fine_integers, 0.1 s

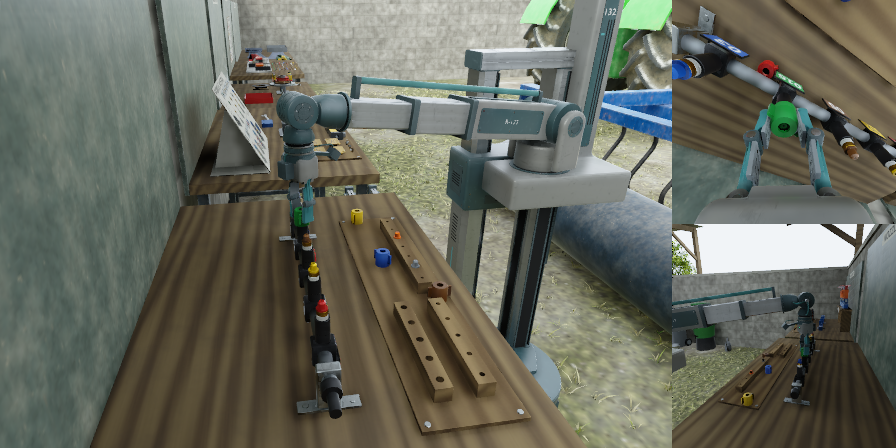R 265 -703 152, 0 0 -100, 85 52 0, 32. Camera 1237 -783 568, -90 15 -41, 16 99 -1
26460,-70277,15158,15395,27380,-30,3191

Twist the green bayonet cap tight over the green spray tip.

26464,-70288,14797,15391,27372,-42,2222
